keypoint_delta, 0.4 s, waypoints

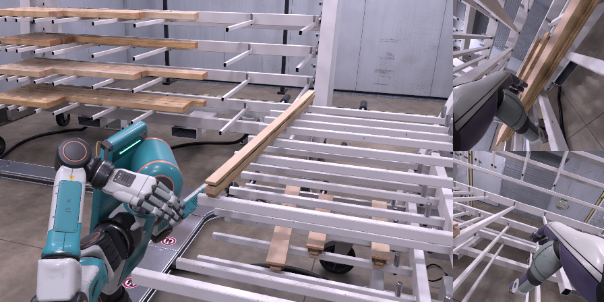R -144 484 893, 42 87 26, 86 -29 -42, 93, tips 15 -10 122, 21 103 119, 4 105 123, -13 105 119, -28 102 98. L 143 942 1732, 42 87 26, -88 32 35, 93, tips 15 10 122, 21 -103 119, 4 -105 123, -13 -105 120, -28 -101 98. Camera 1008, 0 36 93, 100 -1 0

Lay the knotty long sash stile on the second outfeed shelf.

R500500500t500500500i500500500m500500500r500500500 L597509479503501499503498499t500500500i500500500r500499500l500500500
